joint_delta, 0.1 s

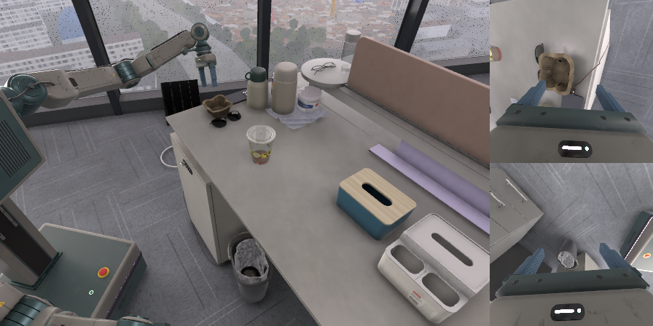R joints 43 5 75 17 -110 84, 722 -245 684, 14 20 -97, -97 -15 -17, 110. L joints 37 68 63 82 -110 -150, 518 707 850, 22 -38 -90, -68 61 -42, 100. Torso joints 516. Camera 945 -404 1503, -17 70 -69, 97 23 -1

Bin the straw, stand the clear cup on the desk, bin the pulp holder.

L454498522519542519460
